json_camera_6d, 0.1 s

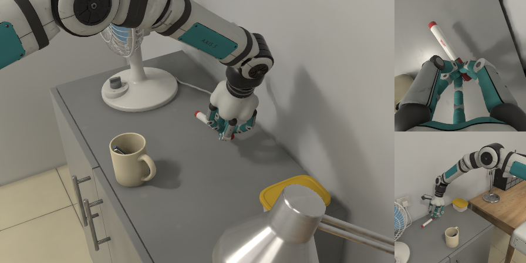R 63 -12 1300, -17 54 83, 53 76 -38, 17, tips 0 -12 143, 8 -1 142, 15 13 144, -14 12 144, -7 -1 143. Camera 846, -5 -80 -60
{"arm": {"position": [0.063, -0.012, 1.300], "rotation": [0.828, -0.376, 0.416, 0.534, 0.756, -0.380], "gripper": 0.017, "thumb": [0.000, -0.012, 0.143], "index": [0.008, -0.001, 0.142], "middle": [0.015, 0.013, 0.144], "ring": [-0.014, 0.012, 0.144], "little": [-0.007, -0.001, 0.143]}}

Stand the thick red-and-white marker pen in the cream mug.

{"arm": {"position": [0.053, -0.024, 1.286], "rotation": [0.803, -0.396, 0.446, 0.578, 0.701, -0.418], "gripper": 0.002, "thumb": [0.000, -0.010, 0.142], "index": [0.003, -0.001, 0.140], "middle": [0.007, 0.010, 0.141], "ring": [-0.007, 0.010, 0.141], "little": [-0.003, -0.001, 0.140]}}
